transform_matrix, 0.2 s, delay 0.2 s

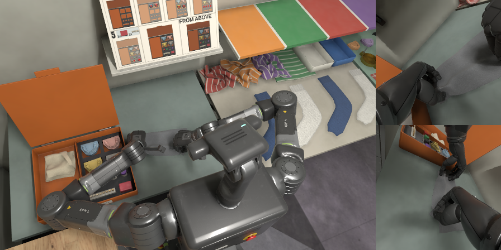R 353 -3 815, 1 2 -100, 50 87 3, 0, tips 15 39 123, 16 54 124, 6 45 63, -10 43 56, -22 42 51. L 428 154 817, 7 -2 -100, -96 26 -7, 35, tips 15 -22 124, 21 -72 126, 4 -72 126, -13 -72 121, -28 -74 109. Base. Camera -114 215 1901, 46 -23 -86, -34 -94 7
right matrix: -0.866 0.501 0.012 0.353 0.501 0.865 0.023 -0.003 0.001 0.026 -1.000 0.815; gripper: 0.000; thumb: 0.015 0.039 0.123; index: 0.016 0.054 0.124; middle: 0.006 0.045 0.063; ring: -0.010 0.043 0.056; little: -0.022 0.042 0.051
left matrix: -0.263 -0.962 0.070 0.428 -0.965 0.262 -0.024 0.154 0.004 -0.073 -0.997 0.817; gripper: 0.035; thumb: 0.015 -0.022 0.124; index: 0.021 -0.072 0.126; middle: 0.004 -0.072 0.126; ring: -0.013 -0.072 0.121; little: -0.028 -0.074 0.109
base: 0.000 0.000 0.000

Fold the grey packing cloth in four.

right matrix: -0.865 0.501 0.012 0.353 0.501 0.865 0.023 -0.003 0.001 0.026 -1.000 0.814; gripper: 0.001; thumb: 0.016 0.045 0.121; index: 0.017 0.048 0.122; ring: -0.011 0.043 0.056; little: -0.021 0.041 0.051
left matrix: -0.278 -0.960 0.015 0.427 -0.961 0.278 -0.003 0.155 -0.001 -0.015 -1.000 0.818; gripper: 0.038; thumb: 0.015 -0.019 0.125
